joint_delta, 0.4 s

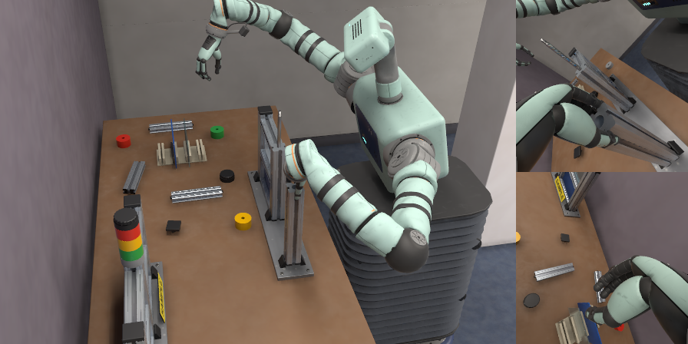R joints 113 77 -62 90 138 -113 50, 545 -255 374, -17 -15 -97, 86 46 -22, 22, tips 10 22 104, 18 57 105, 3 56 105. L joints 58 83 -15 122 154 -95 -4, 397 206 260, -1 -5 -100, 0 100 -5, 29, tips 11 -25 106, 21 -66 108, 2 -66 109. Torso joints 148. Base. Camera 696 1326 1142, -15 -80 -58, -98 18 0

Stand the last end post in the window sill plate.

R500500500500500500500499t500500500i500500500m500500501 L478497505504486509488486t502471490i499514498m501515496 B500500500
